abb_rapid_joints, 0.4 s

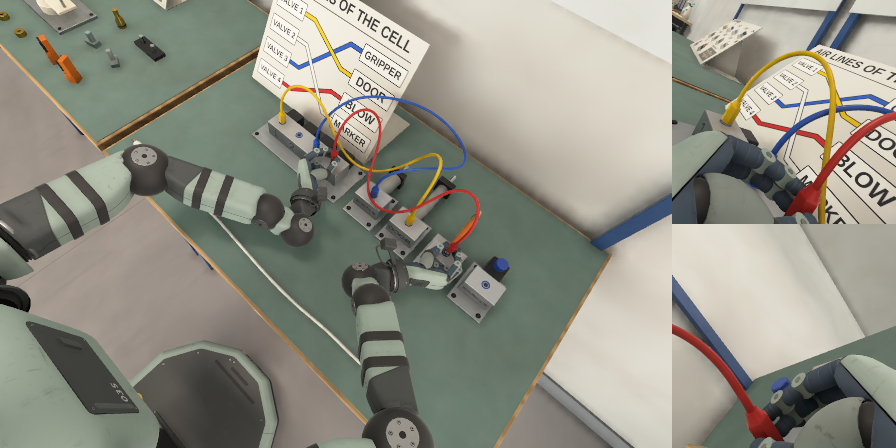R joints 85 33 70 85 17 87 37, 688 -248 79, 99 4 -10, 4 -100 -1, 11, tips 13 26 104, 20 49 105, 4 50 105, -8 36 47. L joints 78 11 77 73 13 95 25, 686 82 78, 99 -10 -12, -10 -99 -3, 11, tips 13 -27 104, 19 -51 105, 5 -50 105, -8 -36 47. Torso joints 674. Base. Camera 292 -237 738, 37 26 -89, 68 -73 7
T_ROB_R: MoveAbsJ [84.7,32.6,69.7,84.9,16.9,86.8,37.1], vmax, fine, tool0;
T_ROB_R: g_MoveTo 10.8;
T_ROB_R: Set_thumb [13.0,26.2,104.2];
T_ROB_R: Set_index [19.6,49.5,105.0];
T_ROB_R: Set_middle [4.5,49.6,104.9];
T_ROB_R: Set_ring [-8.4,36.0,46.8];
T_ROB_L: MoveAbsJ [78.5,10.6,77.2,73.0,12.8,94.7,25.1], vmax, fine, tool0;
T_ROB_L: g_MoveTo 10.9;
T_ROB_L: Set_thumb [12.7,-27.2,104.3];
T_ROB_L: Set_index [19.4,-51.1,105.2];
T_ROB_L: Set_middle [4.9,-50.2,105.1];
T_ROB_L: Set_ring [-8.1,-35.9,47.3];
Set_torso [674.0];
Set_base [0.0,0.0,0.0];

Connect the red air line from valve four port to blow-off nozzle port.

T_ROB_R: MoveAbsJ [84.4,32.3,69.4,84.4,16.8,86.3,37.2], vmax, fine, tool0;
T_ROB_R: g_MoveTo 0.0;
T_ROB_R: Set_thumb [11.8,47.1,96.2];
T_ROB_R: Set_index [18.1,40.2,102.0];
T_ROB_R: Set_middle [4.3,40.5,100.9];
T_ROB_R: Set_ring [-8.3,36.0,46.7];
T_ROB_L: MoveAbsJ [78.3,10.3,76.9,72.3,12.7,94.2,25.2], vmax, fine, tool0;
T_ROB_L: g_MoveTo 0.0;
T_ROB_L: Set_thumb [14.2,-46.4,97.0];
T_ROB_L: Set_index [18.1,-41.9,102.0];
T_ROB_L: Set_middle [4.4,-41.8,101.0];
T_ROB_L: Set_ring [-8.1,-35.7,47.5];
